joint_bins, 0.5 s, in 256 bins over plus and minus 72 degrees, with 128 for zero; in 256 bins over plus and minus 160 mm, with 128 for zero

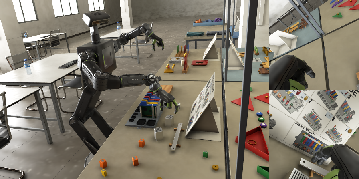R joints 74 48 -87 90 46 -61 63, 592 -264 111, 0 0 -100, 99 -17 0, 75, tips 15 2 124, 24 90 125, 6 93 125, -10 40 66, -22 39 60. L joints 97 96 -72 122 76 -84 44, 379 449 336, 0 -1 -100, -94 -34 0, 35, tips 15 -12 124, 15 -81 126, 6 -43 74, -10 -41 66, -22 -39 59. Torso joints 460. Base. Camera 855 -1504 756, -33 87 -36, 94 32 -10

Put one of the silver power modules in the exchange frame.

120 122 123 120 119 138 135 139 128 134 128 128 124 128 128 122 128 128 128 128 129 128 127 128 128 128 128 128 128 128 92 128 128 128 128 128 128 128 128 128 128 128 128 128 128 128 128 128 128 128
